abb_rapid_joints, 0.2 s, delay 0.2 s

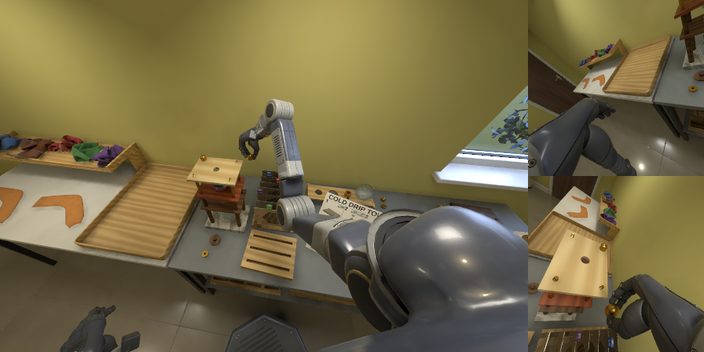R joints 7 55 7 71 18 -96 -35, 630 -228 408, 0 -1 -100, 87 50 -1, 16, tips 14 30 124, 24 62 125, 5 61 125, -10 43 56, -22 42 51. L joints 69 -40 -16 134 21 -62 -48, 298 296 254, 12 4 -99, -95 -28 -13, 96, tips 15 12 123, 21 -106 124, 4 -106 125, -13 -107 122, -28 -104 102. Torso joints 758. Base. Head -26 46. Camera 106 -36 861, 63 -30 -72, -44 -90 0
T_ROB_R: MoveAbsJ [6.6,54.5,7.0,71.0,17.8,-96.3,-35.5], vmax, fine, tool0;
T_ROB_R: g_MoveTo 16.5;
T_ROB_R: Set_thumb [14.0,30.3,124.1];
T_ROB_R: Set_index [23.6,62.5,124.6];
T_ROB_R: Set_middle [5.3,61.1,124.7];
T_ROB_R: Set_ring [-9.9,42.6,56.2];
T_ROB_R: Set_little [-21.9,42.0,50.9];
T_ROB_L: MoveAbsJ [69.5,-39.8,-16.1,133.5,21.4,-62.3,-47.9], vmax, fine, tool0;
T_ROB_L: g_MoveTo 96.0;
T_ROB_L: Set_thumb [15.0,12.0,123.1];
T_ROB_L: Set_index [21.1,-105.7,124.2];
T_ROB_L: Set_middle [4.0,-106.2,125.3];
T_ROB_L: Set_ring [-12.5,-106.9,121.6];
T_ROB_L: Set_little [-28.2,-104.4,102.2];
Set_torso [758.0];
Set_base [0.0,0.0,0.0];
Set_head [-25.8,45.7];

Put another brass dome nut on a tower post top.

T_ROB_R: MoveAbsJ [3.7,62.0,5.6,60.2,23.1,-96.2,-42.5], vmax, fine, tool0;
T_ROB_R: g_MoveTo 1.9;
T_ROB_R: Set_thumb [14.8,46.3,119.1];
T_ROB_R: Set_index [22.5,56.0,122.8];
T_ROB_R: Set_middle [5.3,51.6,120.3];
T_ROB_R: Set_ring [-10.0,42.8,56.0];
T_ROB_R: Set_little [-21.5,42.1,51.0];
T_ROB_L: MoveAbsJ [69.4,-39.9,-16.0,133.6,21.5,-62.3,-48.0], vmax, fine, tool0;
Set_base [0.0,-0.2,0.0];
Set_head [-25.7,45.7];
